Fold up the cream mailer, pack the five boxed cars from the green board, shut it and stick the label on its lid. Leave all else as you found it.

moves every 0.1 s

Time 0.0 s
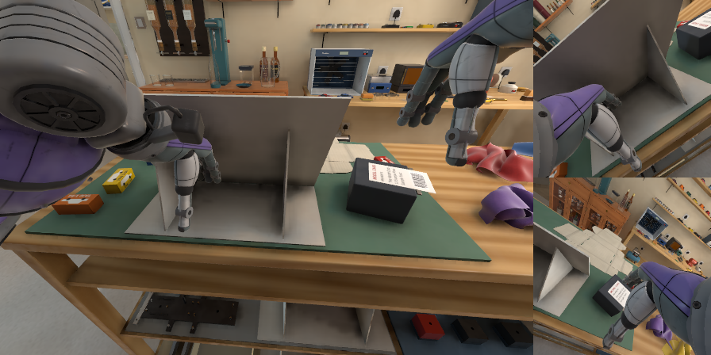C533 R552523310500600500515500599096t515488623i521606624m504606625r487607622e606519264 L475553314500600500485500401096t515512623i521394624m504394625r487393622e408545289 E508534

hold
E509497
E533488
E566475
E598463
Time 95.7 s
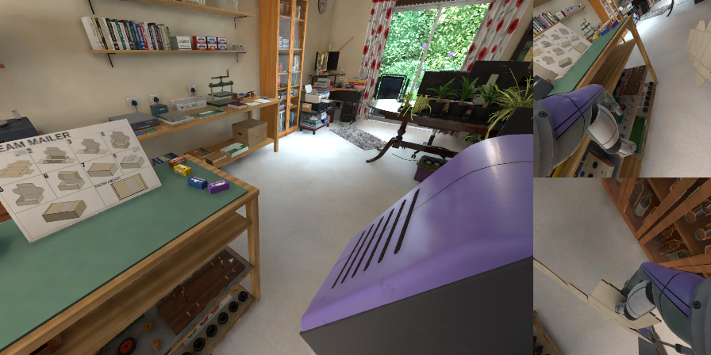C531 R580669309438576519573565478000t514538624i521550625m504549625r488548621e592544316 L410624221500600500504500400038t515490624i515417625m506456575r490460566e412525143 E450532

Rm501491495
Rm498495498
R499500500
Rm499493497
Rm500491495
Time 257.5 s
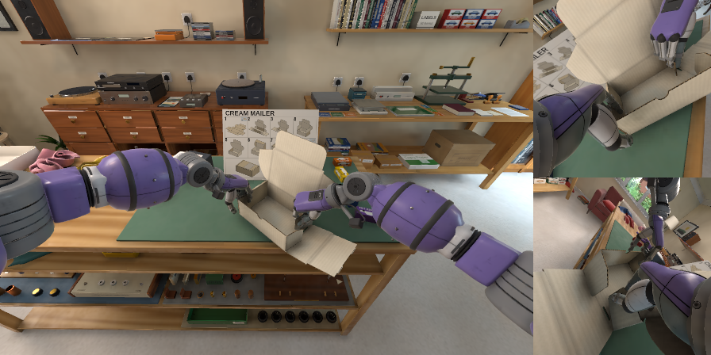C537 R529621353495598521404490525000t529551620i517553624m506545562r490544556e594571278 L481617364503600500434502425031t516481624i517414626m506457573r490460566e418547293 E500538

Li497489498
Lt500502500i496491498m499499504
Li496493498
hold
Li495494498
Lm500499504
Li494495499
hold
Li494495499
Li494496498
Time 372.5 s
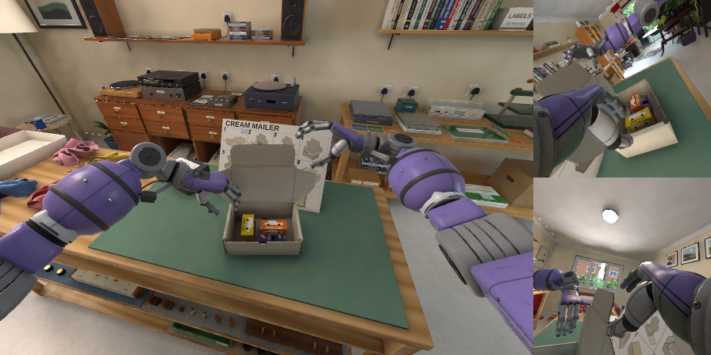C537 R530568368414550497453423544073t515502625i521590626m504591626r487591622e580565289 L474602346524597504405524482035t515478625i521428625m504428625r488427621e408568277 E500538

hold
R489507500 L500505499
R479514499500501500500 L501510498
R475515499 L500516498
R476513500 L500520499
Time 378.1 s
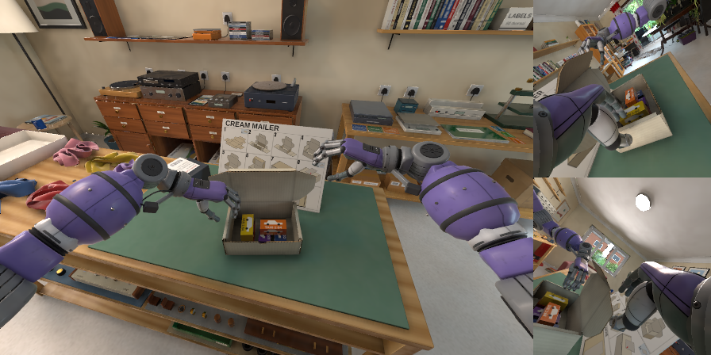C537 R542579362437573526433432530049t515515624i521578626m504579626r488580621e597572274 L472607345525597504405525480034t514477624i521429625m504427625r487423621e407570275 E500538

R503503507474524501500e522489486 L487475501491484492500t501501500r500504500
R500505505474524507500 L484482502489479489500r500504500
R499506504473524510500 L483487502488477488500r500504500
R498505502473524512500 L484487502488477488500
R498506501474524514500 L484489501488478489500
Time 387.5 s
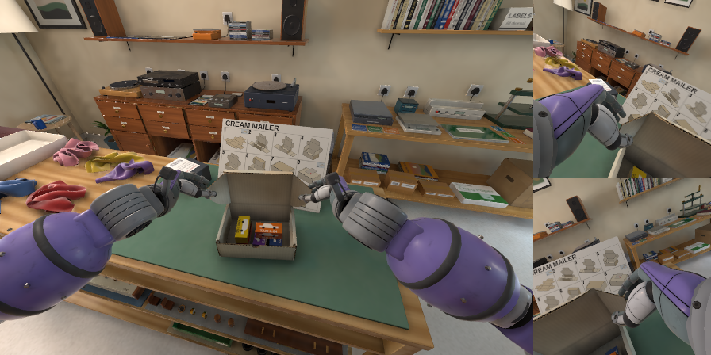C537 R530586346440562551564500577034t515523624i520572625m504572625r487572622e601580262 L462586350565562545557500418034t515477625i521428625m504429625r487429622e395575255 E500538

R520491503502482495500 L479491506501520505500r500499500e476466493
R519499517503473492500 L483499520503528507500e484465505
R516501522503473493500i501499500 L487501524504526506500e491469513
R512502521502477494500 L489501523504522505500
R510503519502479495500 L491503521504521506500
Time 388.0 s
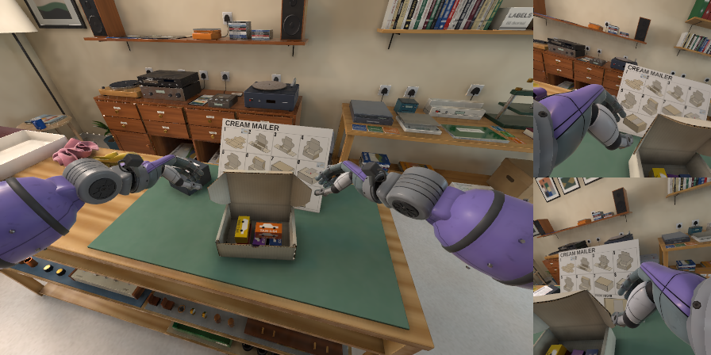C537 R538586353431568525525491596034t515522624i521571625m504572625r487572622e613564259 L455586358571568518515509402034t515478625i521428625m504429625r487428622e388558258 E500538

R509503519503480495500 L493503520504520506500
R509504521503479494500 L495504521503520506500
R509504521503479494500 L496504520503521506500
R508504521503479494500 L496504520504522506500
R492503515503480495500 L510504514504521505500
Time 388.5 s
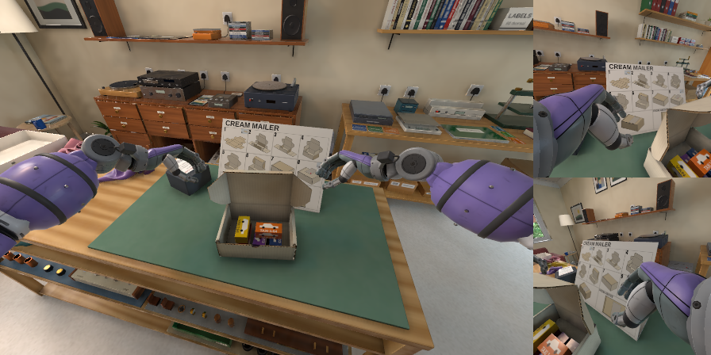C537 R542589363433575501485485598034t515522624i521571625m504572625r487572622e609558269 L452588368567574495475515404034t515478625i521428625m504429625r487428622e400560274 E500538

R470502508503482496500 L530503506503518505500
R469501504502488496500e481500520 L530502501502512504500
R485500501 L514501499
hold
hold
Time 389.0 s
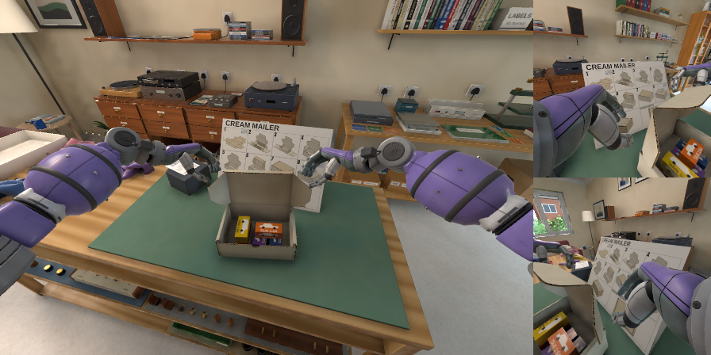C537 R533589365437577494471484594034t515522624i521571625m504572625r487572622e602559278 L462589369562577487461516410034t515478625i521428625m504429625r487428622e408561282 E500538

L500500499
R496501498 L503500494
R492500495 L506500488
R489499490 L509499485
R487499486 L512499485
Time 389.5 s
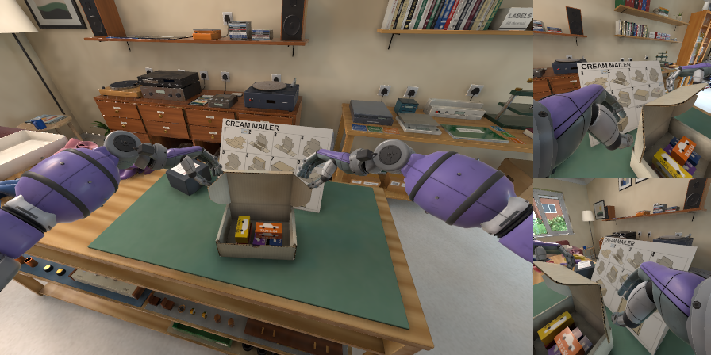C537 R529589362437577494471484594034t515522624i521571625m504572625r487572622e603558277 L465588363562577487461516409034t515478625i521428625m504429625r487428622e405562278 E500538

R486500482 L513500485
R485502479 L511502484
R485502482t501500500 L511502485
R486502486t502500500 L511502487
R487503490502500500500 L511503488502501499500
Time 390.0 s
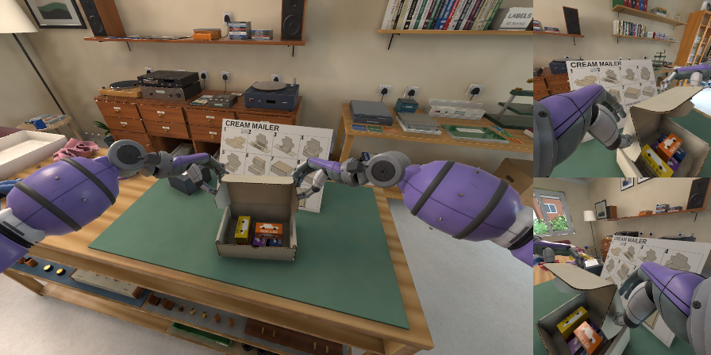C537 R522590353437577494471483594034t513523624i521571625m504572625r487572622e605558274 L471589356562577487461517410034t514478624i521428625m504429625r487428622e401563273 E500538

R487504491504500500500t503499500 L511504489504501499500
R490506489505500500500t503499501 L508506488505500500500
R494507487506500500500t504499501 L504507487506500500500t501501500
R497506490 L501505491
L500502496t502501500
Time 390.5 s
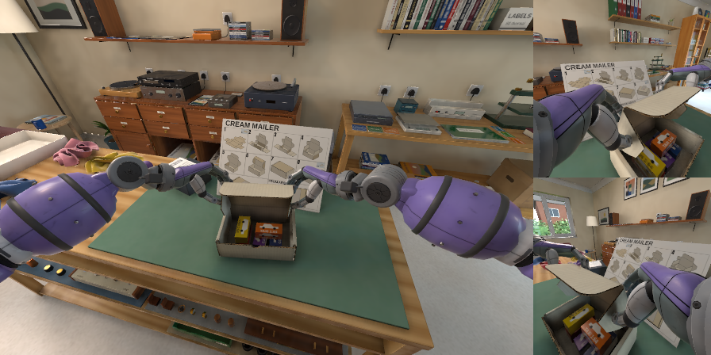C537 R518592348437578501471476593034t514522625i521571625m504572625r487572622e607560271 L473592351562578493460524411035t514478624i521428625m504429625r487428622e398565268 E500538

Rt504500500
hold
Rt503500500 Lt502500500
Lt502500500
R500501498502500500500 L501502498502500500500
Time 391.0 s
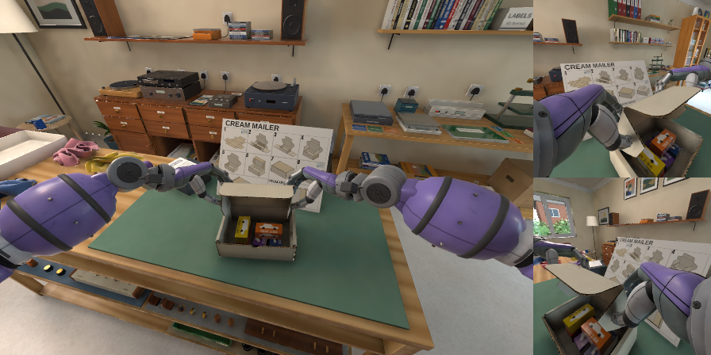C537 R518592348437578501471476593034t516522624i521571625m504572625r487572622e607560271 L474592350562578493460524412035t514478624i521428625m504429625r487428622e397565268 E500538

R500506493505500500500 L502506493505500499500
R500510488508500500500i499500500 L502509488508500499500t502500500
R500511487509500499500t501500500 L501511487509500499500
R500512489509501499500 L500512489509500499500
R500513491509501500500 L499513490509500499500
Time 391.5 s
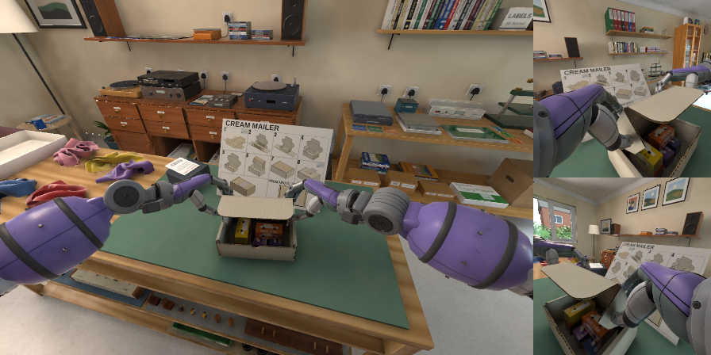C537 R518597342438577513471462588035t516522625i521573626m504572625r487572622e610565264 L474597345563577505460538416035t515478624i521428625m504429625r487428622e395569261 E500538

R500512492508500500500 L498512492509500500500t502500501i500501500
R500513493508500499500t500501500i500498499 L498513493508500500500
R501511495506500499500t500501500i500497499 L498510495506500499500e499505491
L499506498t501499500e499501496
Ri500499500r500499500 Li500502500e500500499
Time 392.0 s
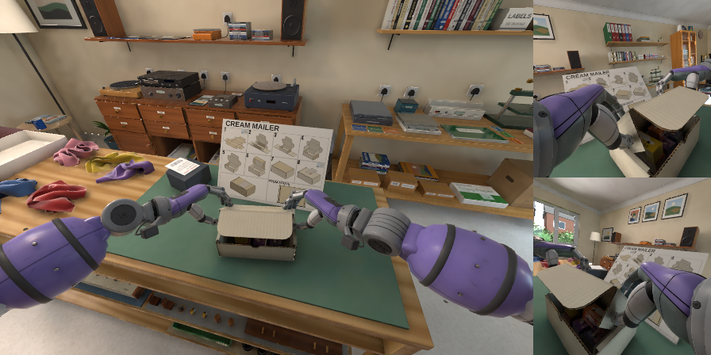C537 R519602340438576521471453583036t515521625i521573625m504573625r487572622e610571259 L473602343564576514461547421036t516479625i521428625m504428625r487428622e394572255 E500538

R500502501500500500500t501507499i500497500m500498500r500496500
Rt501509499 Lt500498500
Rr500497500
Rt501507499i500496500m500498500r500498500
Lt501498499m500501500
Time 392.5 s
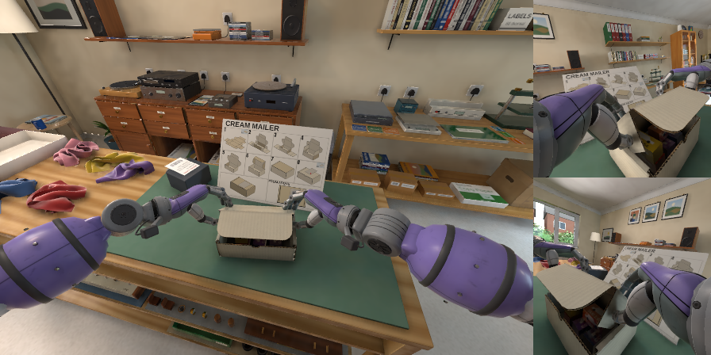C537 R519602340438576521471453583031t514526624i521572626m504572625r487568622e610571259 L473602343564576513461547421035t515479625i521428625m504428625r487428622e394572255 E500538

hold
R505496499500501500500t501502499i500498499
R514487496500502499500t501501500
R515476488502505496500t501501500m500498500r500499500 Lt500497500
R510465477506509492500t500495501i500501501m500501500r500505500e510503476
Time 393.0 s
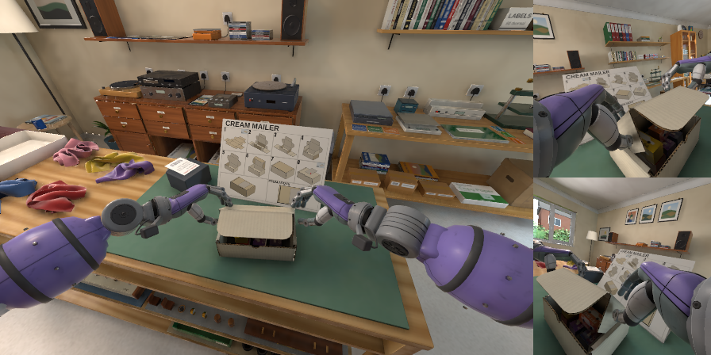C537 R524595336443578526473452584027t515527624i521570625m504570625r487567622e613570254 L473602343564576513461547421035t515478624i521428625m504428626r487428622e394572255 E500538

R495465472510514489500i500502501e496518483 Lm501501499
R477470473513519486500e472541498
R465482479513520486500
R459495487512518488500
R464507494508513491500 Lt501498500
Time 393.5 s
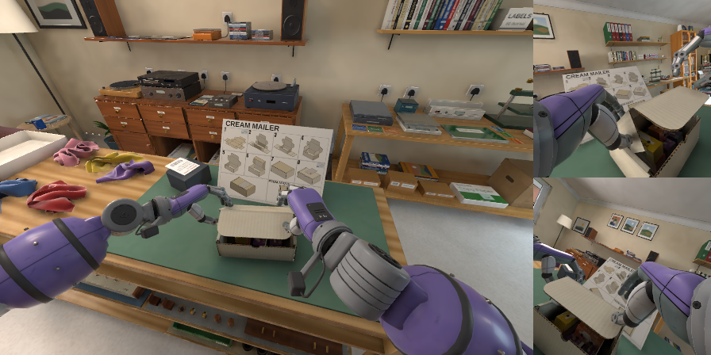C537 R510585326474578557487439578034t515523625i521572626m504572625r487572622e595590254 L473602343564576513461547421034t515477624i521428626m505428625r487428622e394572255 E500538

R476514499 Li500502500m499502500
R488517501502501498500e488509497
R495517501503500499500e499505492
R498515502504500500500e502503491 Lt502499499
R499512503503500500500t501499500 Lm500501500
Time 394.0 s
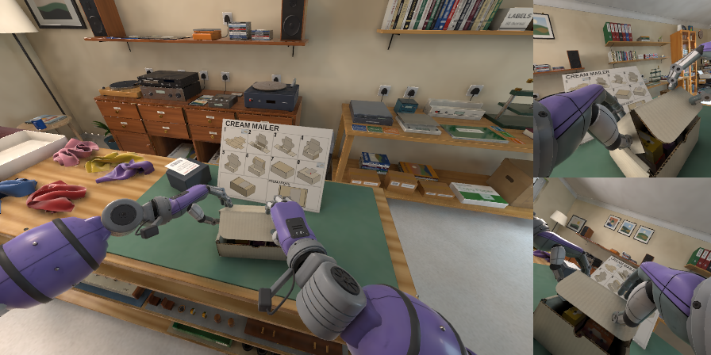C537 R506593327478576562488435575033t515523624i521572626m504572625r487572622e586597252 L473602343564576513461547421034t514478624i521429626m504429625r487428622e394572255 E500538

R500510505502500500500t501498500
R501509507502500500500 Li499501499
R501510508502500500500 Li500500499m500499500
R501510509 Li500499500
R501511506498500500500 Lt503498500
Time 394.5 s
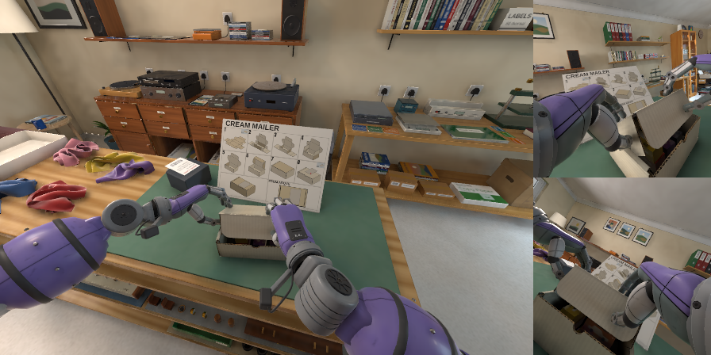C537 R506597330478574564487433573036t516521624i521573626m504572625r487572622e586598250 L473602343564576513461547421035t514478624i521429625m504429625r487428622e394572255 E500538

R500512502495500500500i500498499
R500514499493500500500t500501500
R500517498490500501500
R500515499491500501500i500498500 Lt503497501
R500508501 Lt503496501
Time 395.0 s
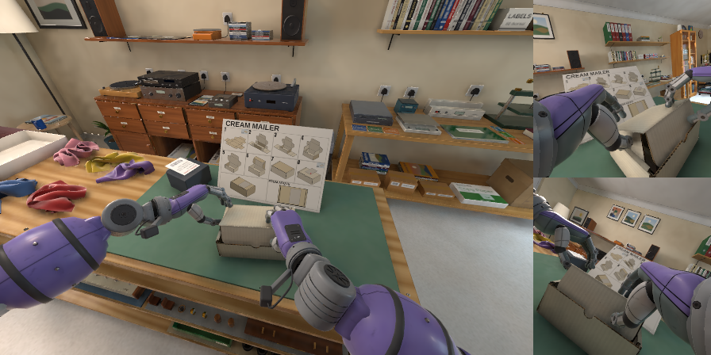C537 R506604329477581554488443581037t516520625i521572625m504573625r487572622e586598251 L473602343564576513461547421036t514480625i521429625m504428625r487428622e394572255 E500538

Rt499503499i499498500m501498500
Rt499504499
Lt504494499
R501505497497500500500t499496500i500505501m500505500r500507500 L493494501t502494499i500501500m500501500r500504500
R501508491494500500500t499489500i500513500m500513500r500512500 L478484501500500501500t501488498i500504500m500502500
R500507490492500500500t499483500i500519500m500518499r500515500 L459481498500500502500t500482495i500509498m500504499
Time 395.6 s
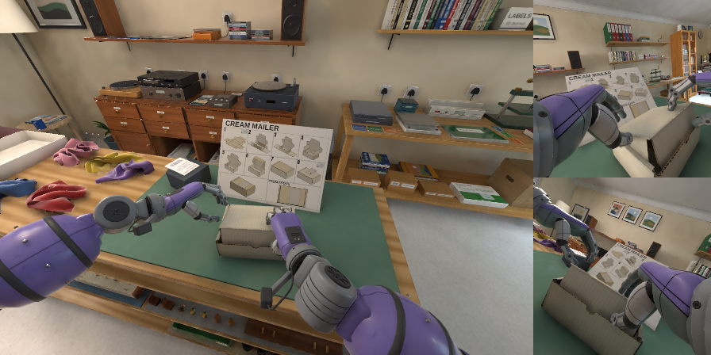C537 R506605327477583551488446583047t515517624i521578626m504579626r487579622e586598250 L468599343563576513460547421028t516473624i521430625m504429625r487431622e392570254 E500538

R499504493488500500500t500488500i500516499m500516499 L443485493501501504500t502475491i500514496m500508498
R497502496487500501500i500511499m500510499r501506500e497495515 L437490488501502507500t499504501i500499500m500500501
R496503496489500501500i500502499r501503500 L436490484501503509500t499515504i500494502m500500501
R496506495491500500500i500496500m500496500r501500500 L437490476503504513500
R495509493494499500500i500494501m500494501 L443491465504506519500i500498501e478449468
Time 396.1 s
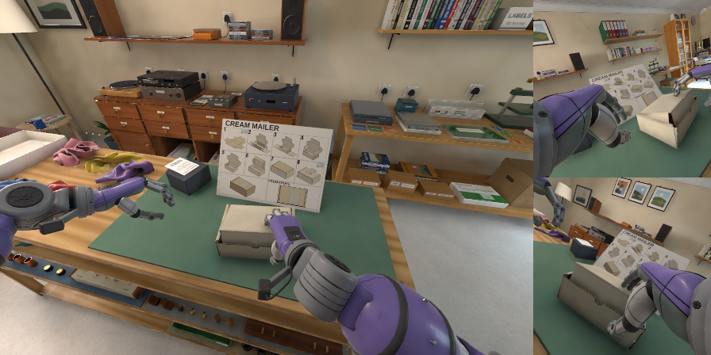C537 R505607324477591535489462592074t515505624i521593625m504595624r487593621e585597254 L435592335552584514451543424024t515471624i521433625m504433625r487432622e381557240 E500538

R494511492m500493501r501497500 L467493459504508522500e481432470
R495511493498500500500m500492501r500497500 L500495459504508523500
R497510494m500492500 L523499465503507520500
R499509496m500493500 L536501478501505512500
R500507499500500500500m500494500 L539501487501503506500
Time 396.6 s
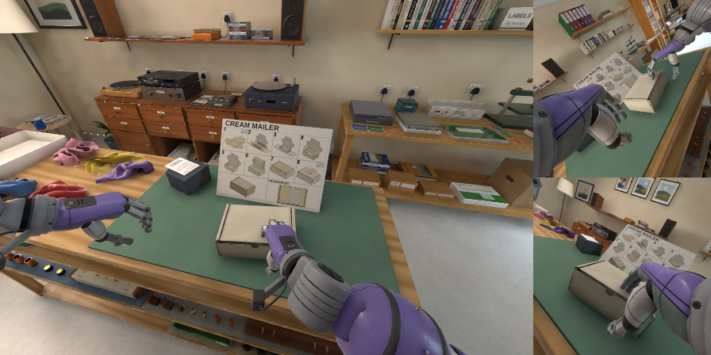C537 R503612320477592532489465593069t515505624i521589626m504589625r488589621e583598252 L434590316520597516429525434026t515474624i521433625m504433625r487432622e376529231 E500538

R500505500 L525500494501501503500
R500504499 L509500499
R500504499
R500504500m499496500
hold
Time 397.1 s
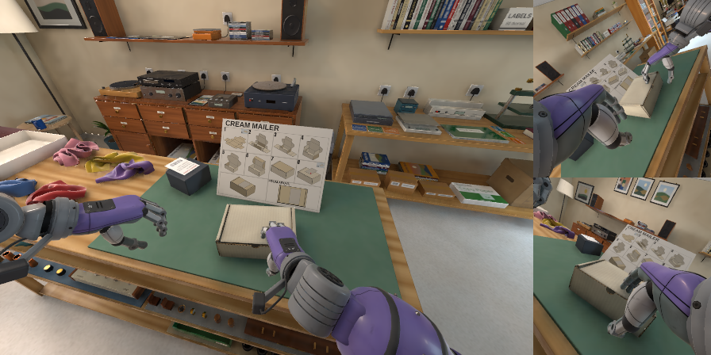C537 R503613320476591533489464593069t515505624i521589626m504589625r488589621e584599251 L441591315518597516428524435026t515474624i521433625m504433625r487432622e376534232 E500538

hold
R501482500 L500500500
R506462500498498500500e504489518
R525461499499492498500m500501500e530475514
R545473497499487495500m501503500e557460500
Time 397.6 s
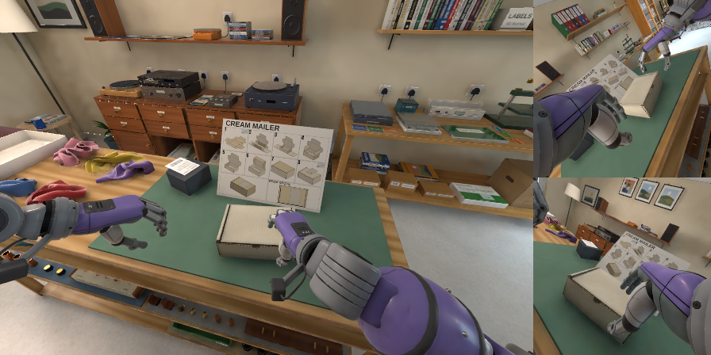C537 R511600319477593530480466592067t515505624i521589626m503586625r488589621e589593255 L441591315518597516428524435026t515474624i521433625m504433625r487432622e376533231 E500538

R555482496498483494500
R559486496498481494500
R558488495499481494500m500501500
R558489495499480494500
R555490496499481495500
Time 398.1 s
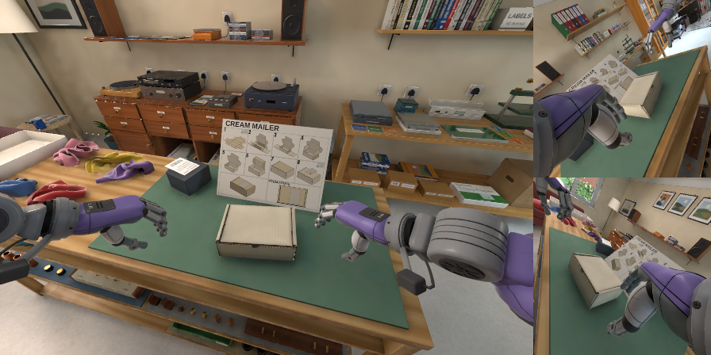C537 R542594316480596519445472579068t515505624i521589626m504588625r488589621e622558243 L441591315518597516428524435026t515474624i521433625m504433625r487432622e376534232 E500538

R552491497500484496500
R551494498500485495500
R547497498500487496500
R530498499501492498500
R511499500
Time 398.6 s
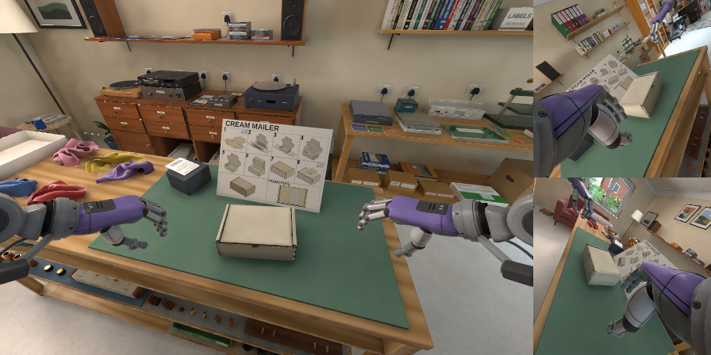C537 R563591315482597516428476565068t515505624i521589626m504588625r488589621e628535232 L441591315518597516428524435026t515474624i521433625m504433625r487432622e376534232 E500538

hold
hold
hold
hold
R500500499
hold
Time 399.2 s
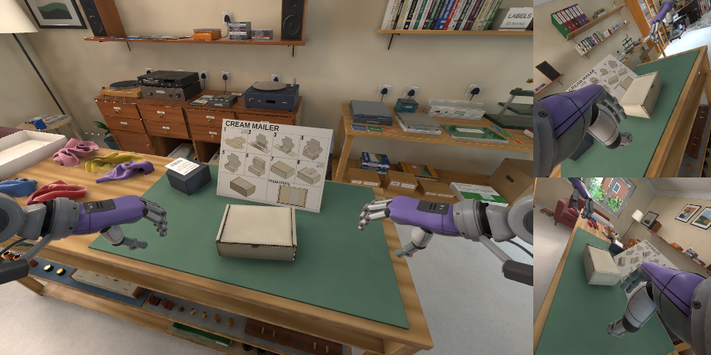C537 R563591315482597516428476565068t515505624i521589626m504588625r488589621e628535232 L441591315518597516428524435026t515474624i521433625m504433625r487432622e376534231 E500538

hold
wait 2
B500502499
B500505497
B500507495
B499509493
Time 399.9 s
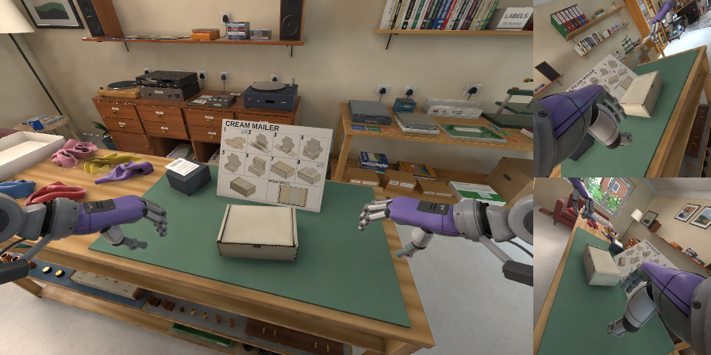C537 R563591315482597516428476565068t515505624i521589626m504589625r488589621e629535232 L441591315518597516428524435026t515474624i521433625m504433625r487432622e377534231 E500538

B499511492
B499513491
B499515490
B499517488
B499520486
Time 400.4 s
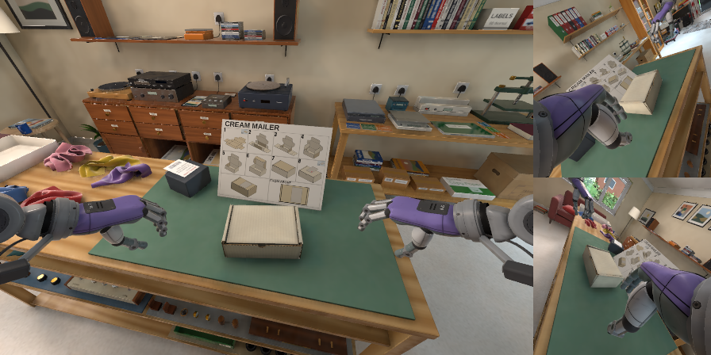C537 R563591315482597516428476565068t515505624i521589626m504589625r488589621e629535232 L441591315518597516428524435026t515474624i521433625m504433625r487432622e377534231 E500538

B499522485
B499523483
B499525482
B499527481
B499529480
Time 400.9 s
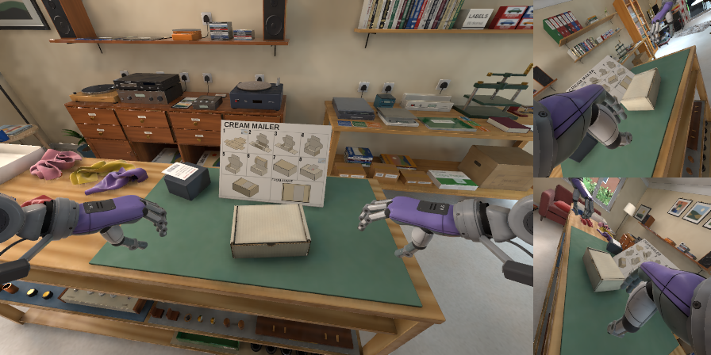C537 R563591315482597516428476565068t515505624i521589626m504589625r488589621e630535233 L441591315518597516428524435026t515474624i521433625m504433625r487432622e377534231 E500538

B499530479
B498531478
B498532477
B499535475
B499536475
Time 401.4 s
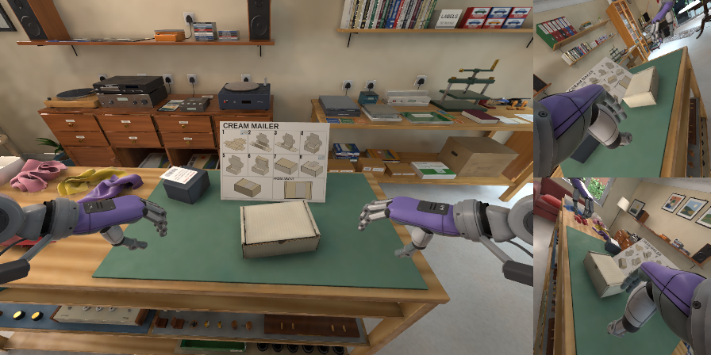C537 R563591315482597516428476565068t515505624i521589626m504589625r488589621e630535233 L441591315518597516428524435026t515474624i521433625m504433625r487432622e378534231 E500538

B498536475
B498537474
B499538473
B499539473
B499539473
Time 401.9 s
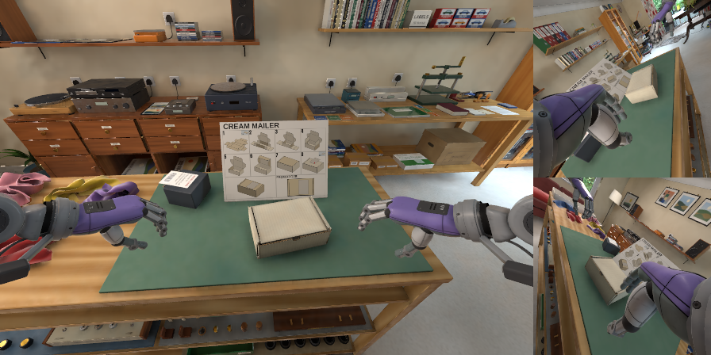C537 R563591315482597516428476565068t515505624i521589626m504589625r488589621e630535233 L441591315518597516428524435026t515474624i521433625m504433625r487432622e378534230 E500538

B498539472
B498540471
B498540472
B499540472
B499540472
